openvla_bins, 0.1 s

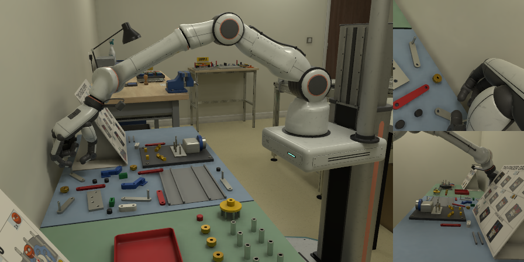R -382 109 1077, -4 94 34, -79 18 -58, 10, tips 25 44 155, 25 89 156, 9 62 106, -14 57 94, -31 56 84. Base. Camera 1264, -2 -96 -28

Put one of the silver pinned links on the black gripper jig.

129 131 129 128 128 128 18 128 128 128 128 128 128 128 128 128 128 128 128 128 128 128 128 128 128
